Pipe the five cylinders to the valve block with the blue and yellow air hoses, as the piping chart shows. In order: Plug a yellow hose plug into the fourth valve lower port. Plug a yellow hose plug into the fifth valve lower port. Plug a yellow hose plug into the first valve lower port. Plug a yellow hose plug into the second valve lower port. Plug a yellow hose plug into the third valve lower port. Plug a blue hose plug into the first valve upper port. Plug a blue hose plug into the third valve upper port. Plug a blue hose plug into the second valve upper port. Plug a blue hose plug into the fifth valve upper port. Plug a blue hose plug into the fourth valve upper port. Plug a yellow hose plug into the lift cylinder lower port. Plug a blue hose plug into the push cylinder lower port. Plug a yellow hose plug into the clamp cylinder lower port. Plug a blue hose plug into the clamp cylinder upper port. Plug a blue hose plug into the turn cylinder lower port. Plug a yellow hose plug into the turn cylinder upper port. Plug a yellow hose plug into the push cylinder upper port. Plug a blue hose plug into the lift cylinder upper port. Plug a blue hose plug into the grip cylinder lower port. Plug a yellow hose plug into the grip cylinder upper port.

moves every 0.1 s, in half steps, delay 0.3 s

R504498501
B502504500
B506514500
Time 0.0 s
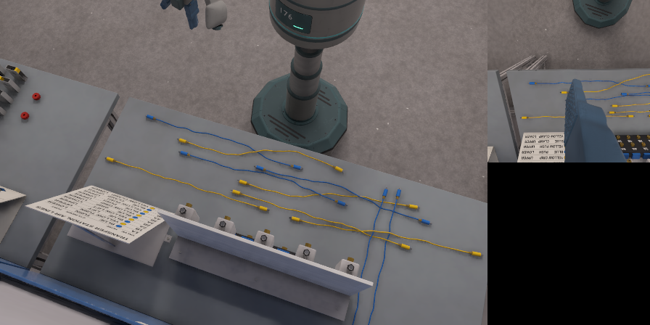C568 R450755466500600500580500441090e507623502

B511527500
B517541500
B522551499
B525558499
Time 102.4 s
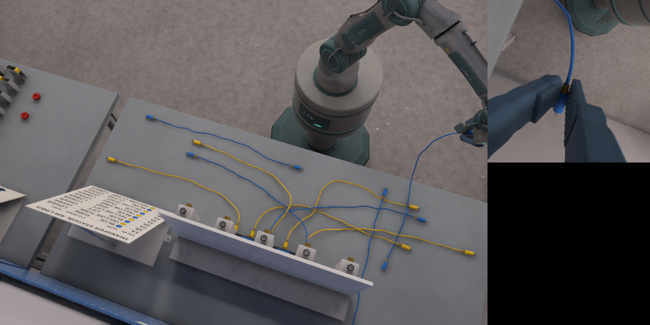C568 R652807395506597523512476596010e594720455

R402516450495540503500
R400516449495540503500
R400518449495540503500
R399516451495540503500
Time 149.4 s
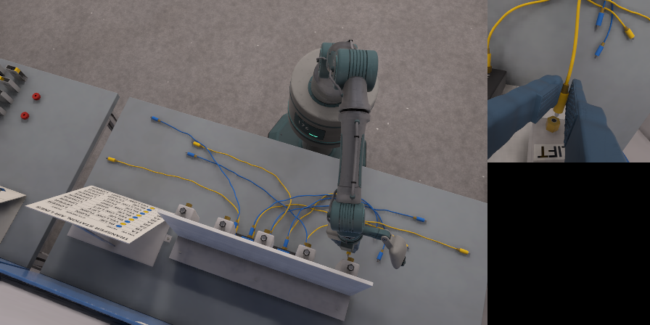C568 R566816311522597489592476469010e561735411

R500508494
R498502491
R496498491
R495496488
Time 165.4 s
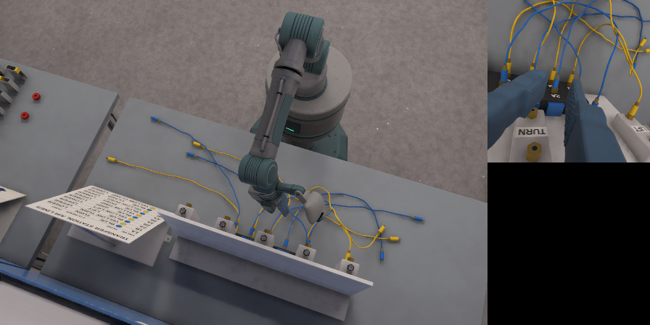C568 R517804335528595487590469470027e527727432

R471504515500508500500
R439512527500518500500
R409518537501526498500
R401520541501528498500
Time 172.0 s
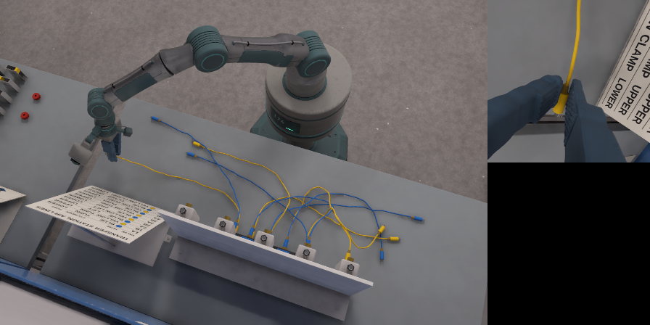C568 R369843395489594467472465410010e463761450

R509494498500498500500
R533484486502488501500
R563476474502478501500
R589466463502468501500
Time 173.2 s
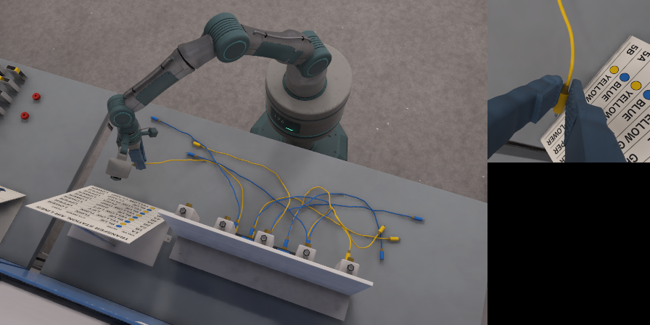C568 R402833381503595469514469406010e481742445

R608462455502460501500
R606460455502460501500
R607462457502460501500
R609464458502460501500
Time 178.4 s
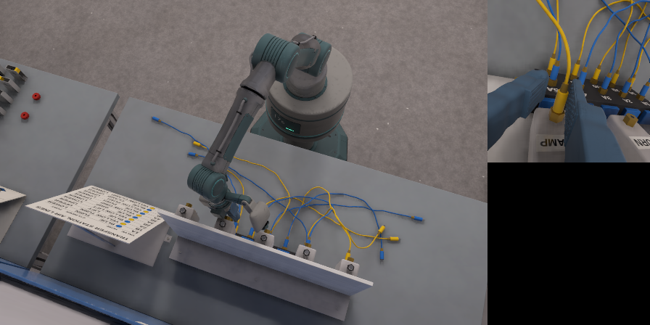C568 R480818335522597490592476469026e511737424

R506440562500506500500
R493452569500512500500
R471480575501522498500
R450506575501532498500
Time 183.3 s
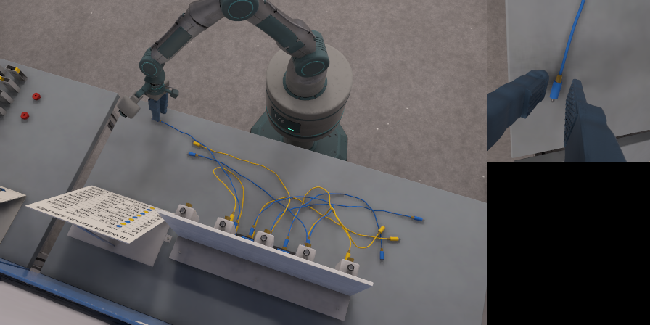C568 R401854438485594469458466416014e483733470

R502514501
hold
R502504501
hold
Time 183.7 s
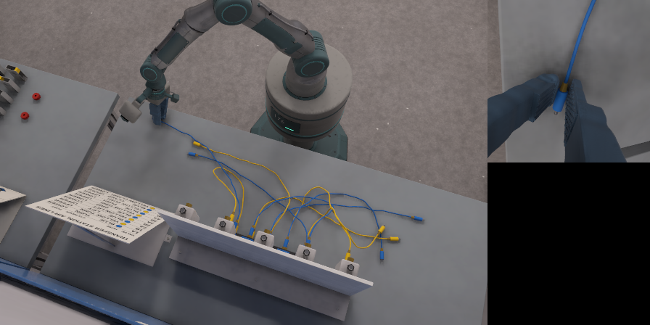C568 R401859438485594469459466416013e481735470

hold
R502504501500500500493
R502504501500500500493
R502504501500500500493
R502504501500500500495
R505486497500500500495
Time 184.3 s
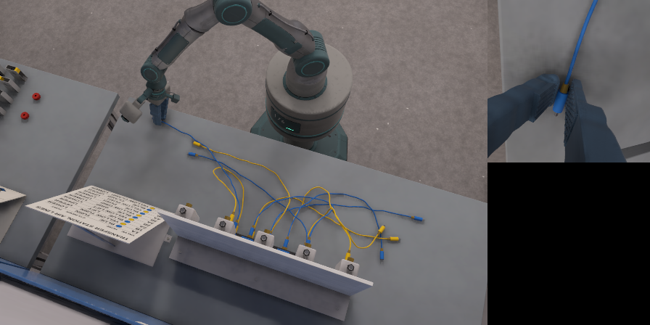C568 R401859438485594469459466416010e481735470

R508454494502500501495
R516424486
R526412480
R526432482
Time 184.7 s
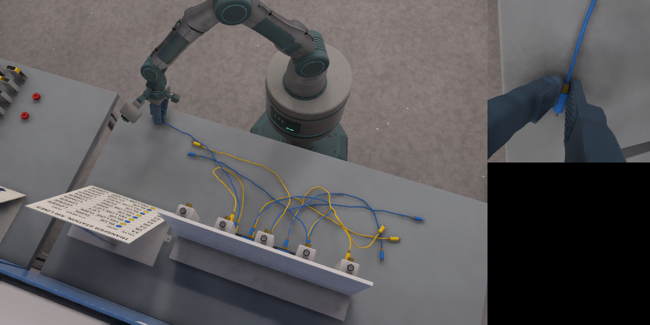C568 R401857437485594469459466416010e483734470

R513464489
hold
hold
hold
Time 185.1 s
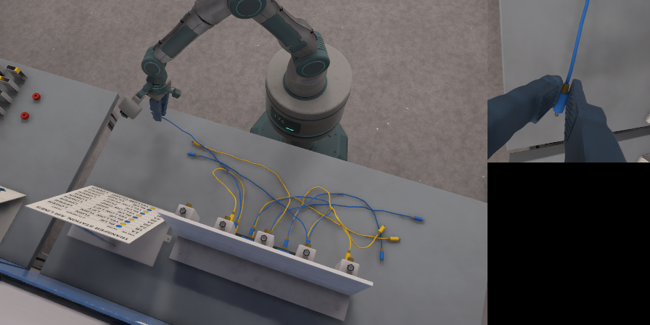C568 R405844434484594470459466415010e492728470

R504496501
R507494498
R522484479500488500500
R541470455500476500500
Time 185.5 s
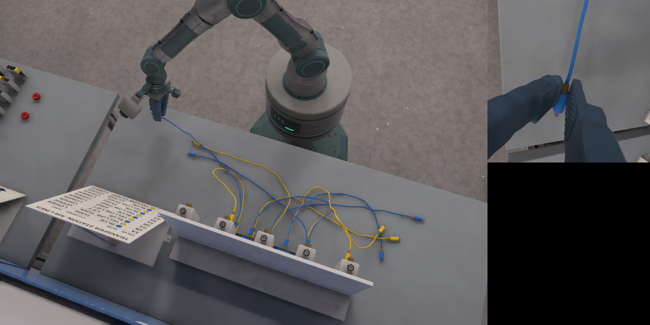C568 R405844434485594470459466415010e491728470

R559458438502466499500
R567452429502462499500
R568452428502460499500
R566452427500460500500
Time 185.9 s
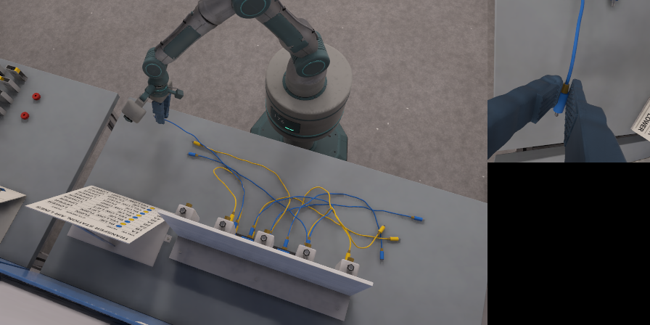C568 R412839427489594469471467410010e496726468

R565452429500460500500
R567450431502458499500
R569448430502458499500
R570448428502460499500
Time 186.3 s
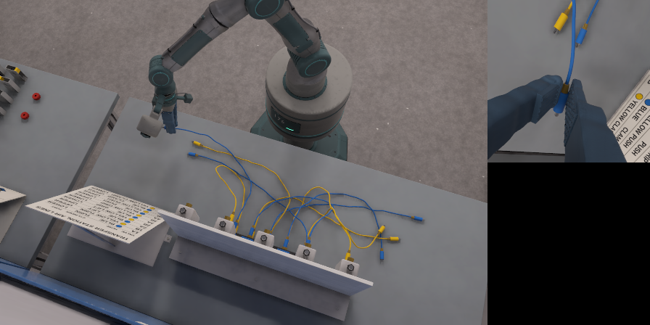C568 R425830412497595468497468405010e503723464

R568450428500460500500
R568450428500460500500
R568452426500460500500
R568452426502460501500
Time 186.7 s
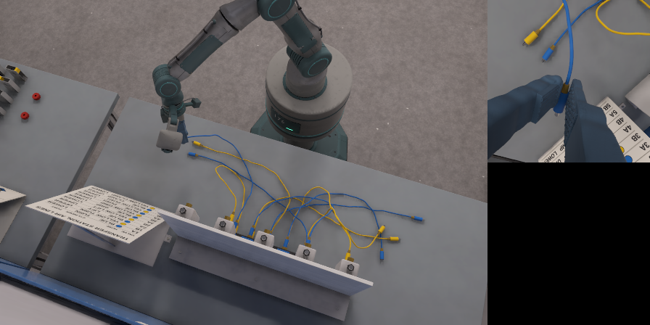C568 R438820398505596471523471407010e510721461

R570452428502458501500
R572452429500460500500
R570452428500460500500
R568454428500460500500
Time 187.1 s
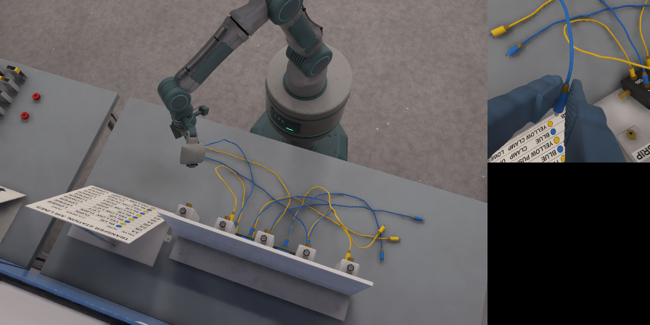C568 R451811383512596475549473417010e513721457

R565454429500460500500
R565454429500460500500
R565452431499460502500
R563454430499460502500
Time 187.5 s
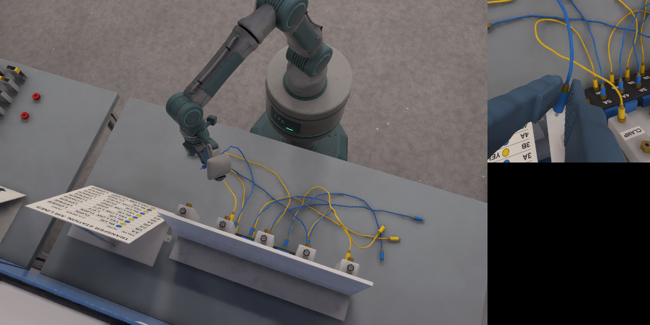C568 R464802368517597480570474434010e516722450

R561458432500460500500
R556470435500464500500
R540496438500472500500
R522522444500482500500
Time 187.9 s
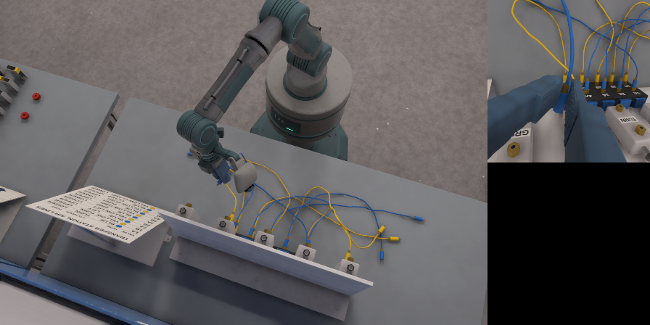C568 R477793354520597486586476455010e517725442

R505542454
R495544465498496499500
R495528482
hold
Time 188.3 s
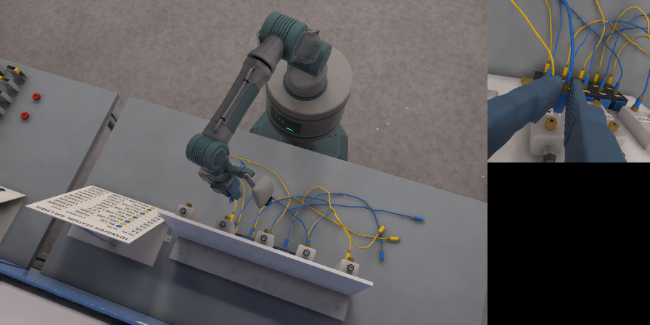C568 R482797342522597491592476468010e515731431

hold
hold
hold
hold
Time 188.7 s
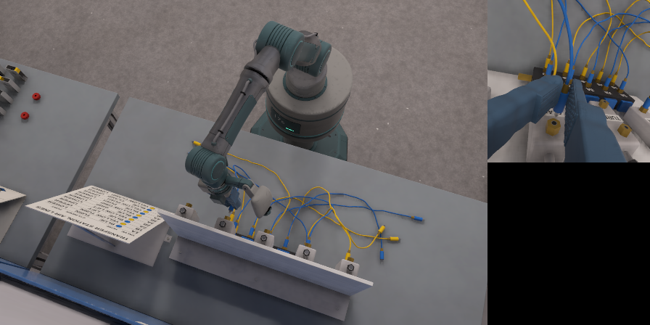C568 R481800340522597490592476469010e514733429

R499498504
R498498506
hold
hold
hold
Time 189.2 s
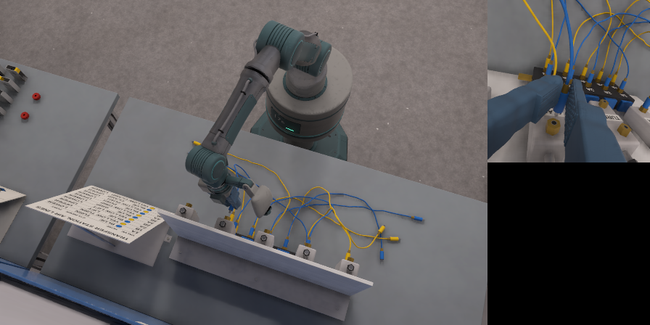C568 R481800340522597490592476469010e514733429

R502498494
R499498487
R499498483
R498496485
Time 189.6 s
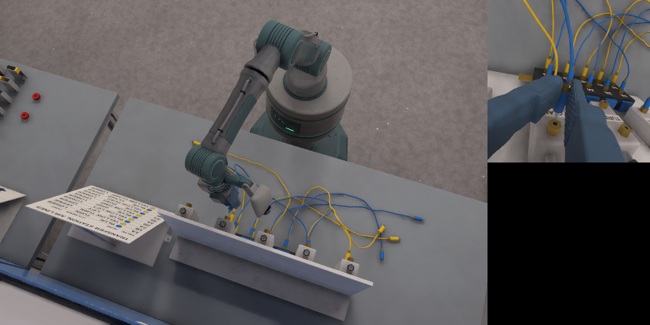C568 R481800340522597490592476469010e514733429

R497496487
R497496489
R497496487
R498498485
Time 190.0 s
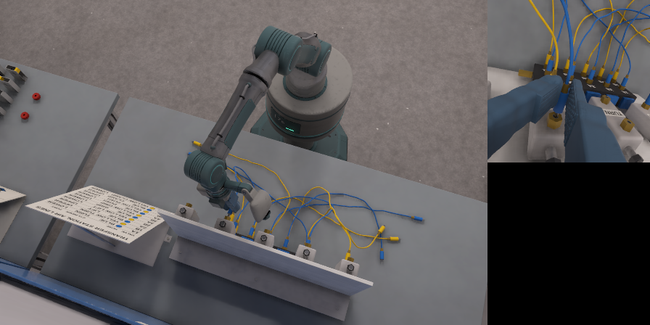C568 R480800336522597490592476469010e512735426

R500498485
hold
R504498501
R506498508498500501500
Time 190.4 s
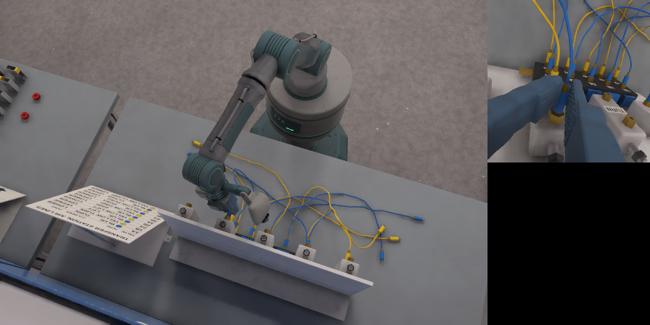C568 R479800335522597490592476469010e511737424

hold
R508498508
hold
hold
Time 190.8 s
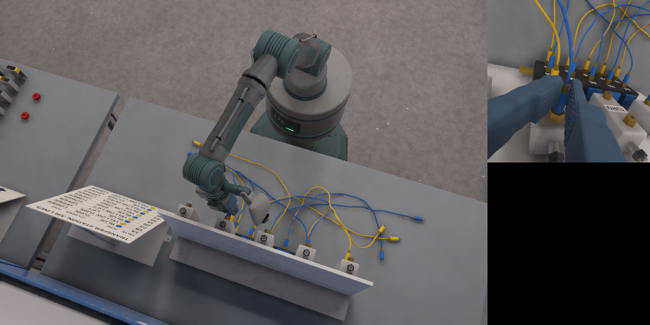C568 R479800335521597489592476469010e512736425

R506496508502500499516
R507496506
R505498504501498498500
R501498502
R498500499
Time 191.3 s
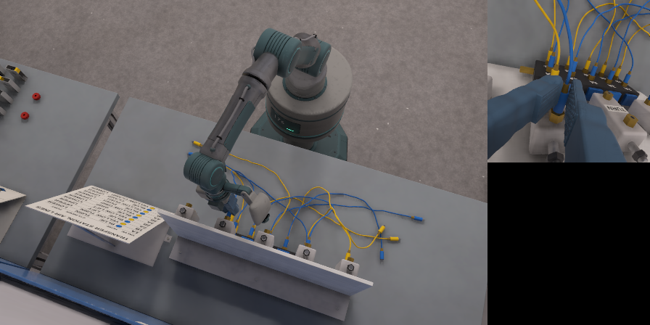C568 R480800335521597489592476468010e512736425

R501498502
R506492510
R509484521
R511464536
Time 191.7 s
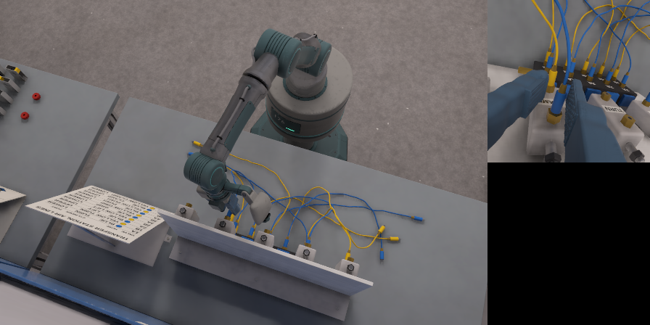C568 R480800335522597490592476469026e512736425

R513446549500502500500
R511444563500506500500
R507456572500512500500
R494484575501524498500
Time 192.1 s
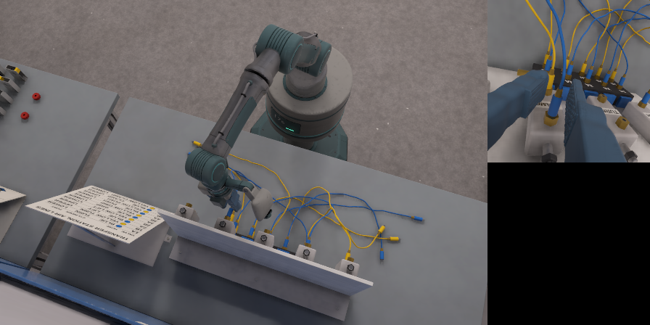C568 R482796340522597490592476469026e515731431

R479508575501532498500
R465528573501538496500
R457534571499540498500
R454536570499540498500
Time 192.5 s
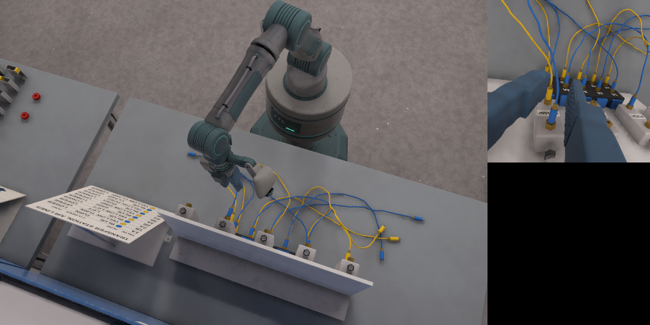C568 R482790353521597487587475458026e519723444

R454536568499540498500
R455538566501540498500
R453544566500540500500
R451546563498540499500
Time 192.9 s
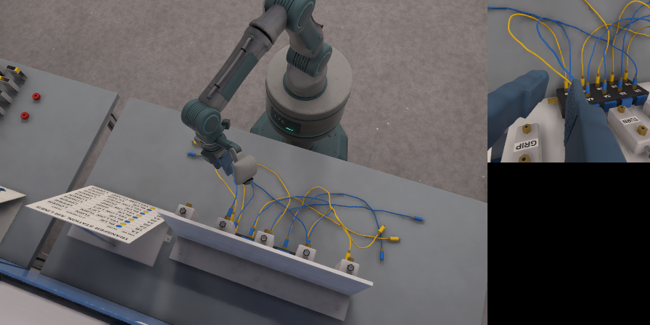C568 R474797367519596480572472437026e520720454

R450548561498540499500
R450550559498542499500
R451552557500540500500
R450552554498540499500
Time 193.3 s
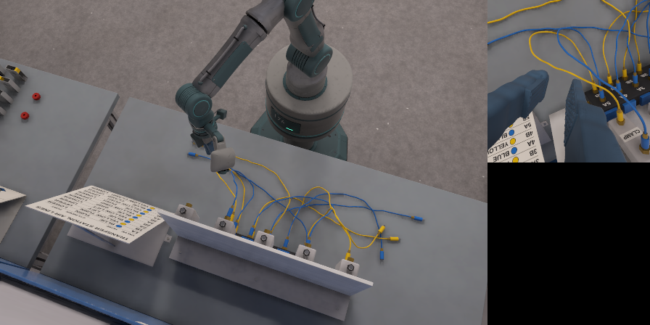C568 R464806380515595474551470419026e520718460

R447552550498540499500
R449554550498542499500
R451556551499540502500
R459562545498540501500
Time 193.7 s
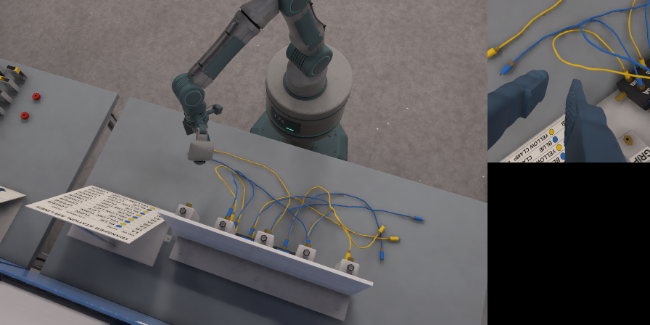C568 R454817391508595469526468409026e518718463

R467568536498540501500
R476578527498538499500
R482580520499532502500
R490576512499520502500
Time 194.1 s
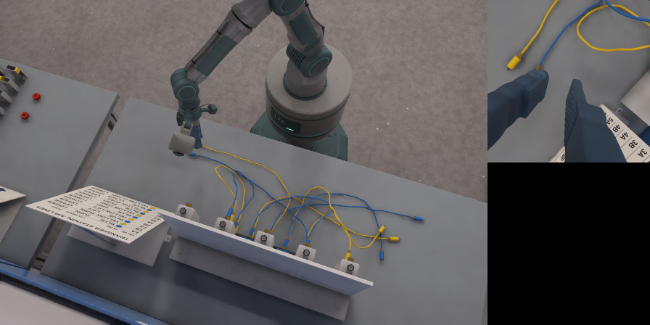C568 R444830400500594466499466406026e513719463

R496562505499510502500
R499536502
hold
hold
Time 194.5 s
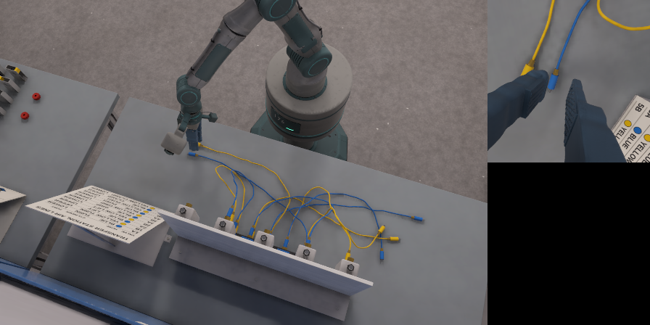C568 R440845403494594466482466408026e506723460

hold
hold
R502498501
hold
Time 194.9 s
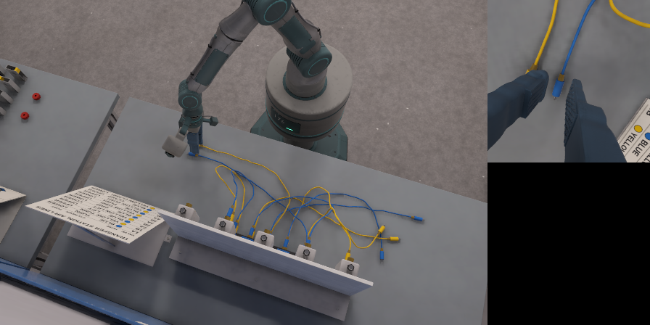C568 R440849403493594466481466408026e505723460

R504498499
hold
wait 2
R496518493500502500488
R492536485
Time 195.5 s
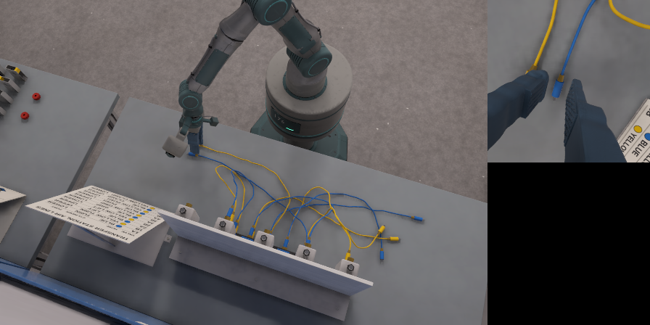C568 R440849403493594466481466408026e505723460

R492546485
R497536495
R502528501
R501522502
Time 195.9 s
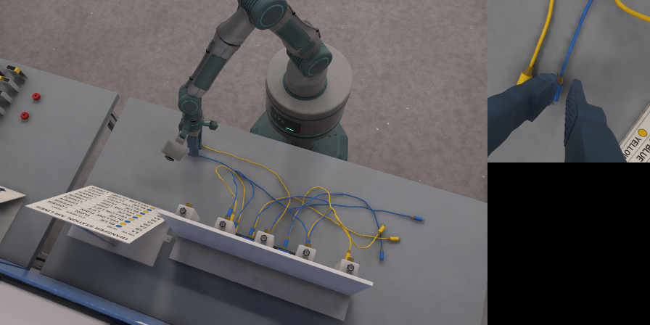C568 R439855401493594467480466408014e501726456

R502514501
hold
hold
R502502501502502501493
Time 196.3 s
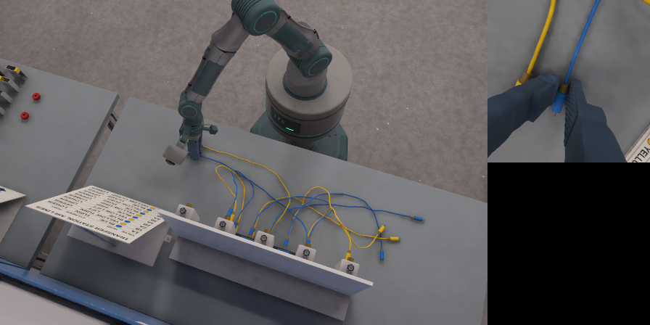C568 R439859401493594466480465408013e498728455

R502502501500502500493
R502502501500500500493
R502502501500500500495
R502486501500500500495
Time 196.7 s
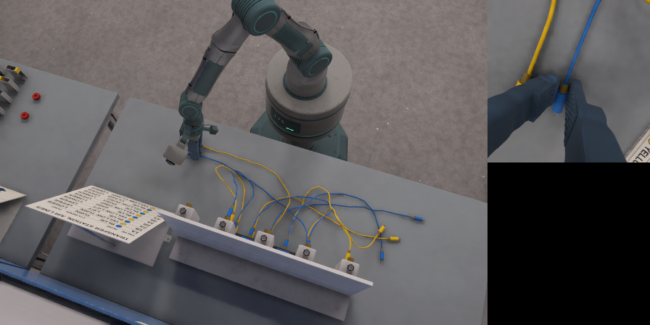C568 R439859401492594467480466408011e498728455

R504458501500500500495
R509430498
R519414493
R524416488
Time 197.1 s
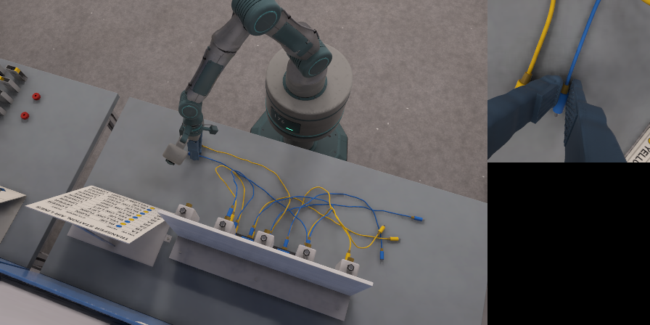C568 R439857401493594466480466408010e500726456

R525424486
R520444489
R512470495
hold
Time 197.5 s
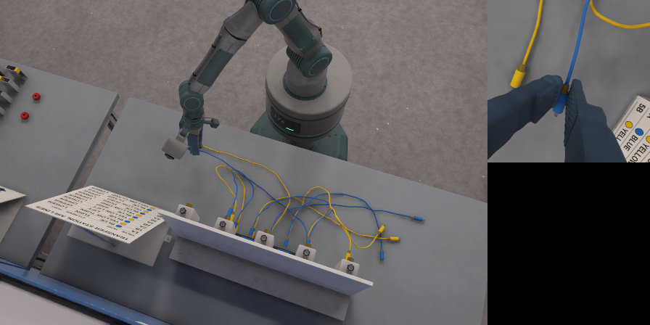C568 R442841399492594467480466408010e511721460

hold
hold
hold
R516466496502488501500
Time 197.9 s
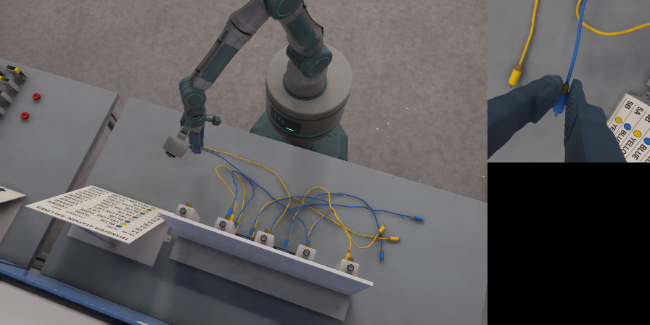C568 R444837398493594467480466408010e513720461

R530436488502474501500
R549414482502464501500
R562418478502462501500
R579428470502460501500
R592438461502458501500
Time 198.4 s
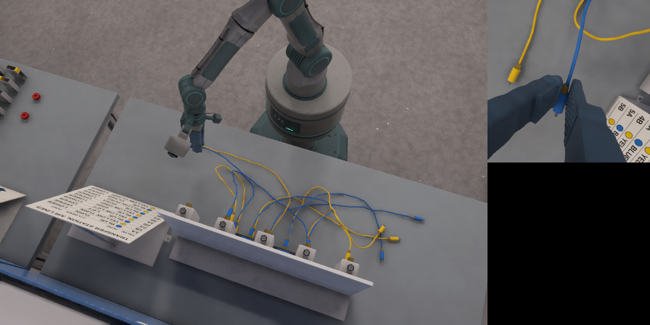C568 R447829397496594467490467406010e518718464

R598450455502458499500
R601454449502458499500
R602458447502458499500
R600458447502458501500
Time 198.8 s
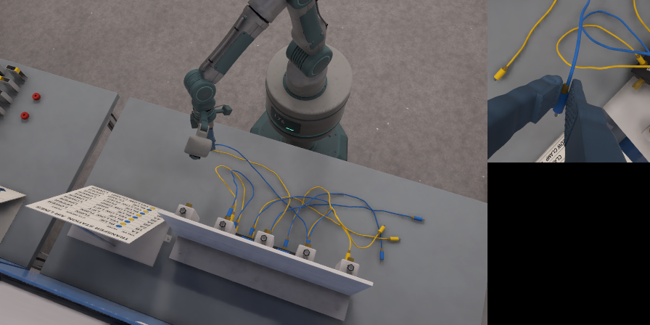C568 R463816391503595469517469407010e527716467

R595460443502458501500
R590460436502458501500
R584462430502458499500
R577462424501458498500
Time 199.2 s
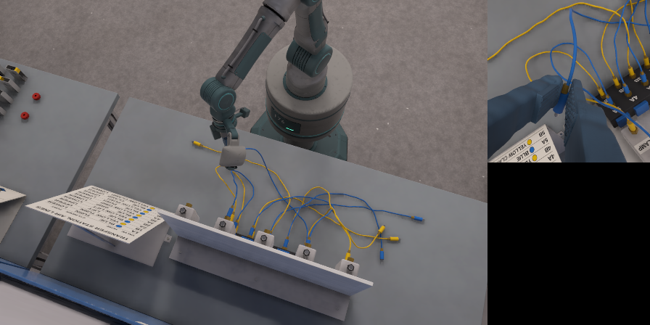C568 R482808380511596473543471414010e532715467

R571464416500458500500
R566466411500458500500
R559476406500458500500
R550490408500458500500
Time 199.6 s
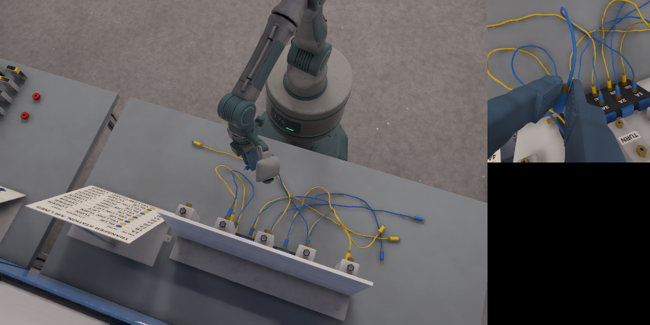C568 R498801366517596479566474430010e531717458

R539520411499460502500
R529548419499462502500
R512572433498470499500
R496582447498480499500
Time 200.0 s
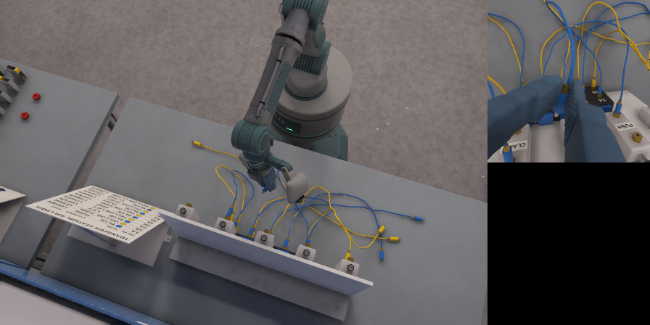C568 R509797347520597486584475451010e529722442

R488576459
R489560466498498501500
R493532481
R495510495
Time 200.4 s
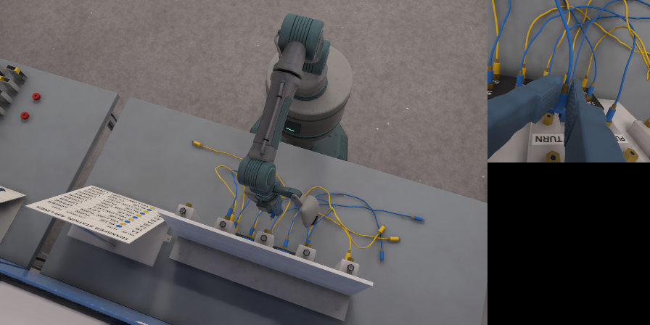C568 R511812334522597491592476468010e525730427

hold
hold
hold
hold
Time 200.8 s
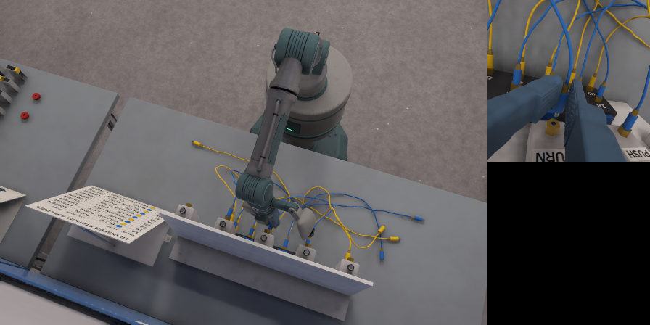C568 R509818330522597490592476469010e525732425

hold
R498498506
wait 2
R499496502
hold
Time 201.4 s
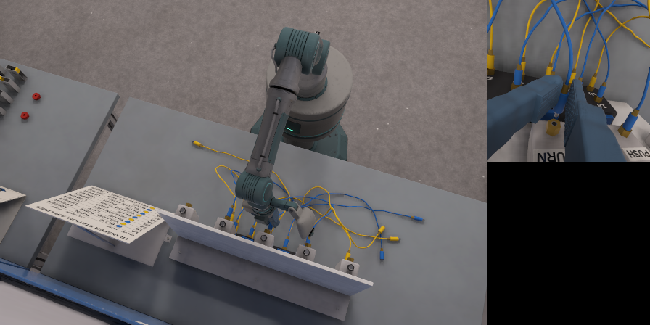C568 R509818330522597490592476468010e524732425

hold
R499496496
R497494489
R496494484
R496494486
R497496489
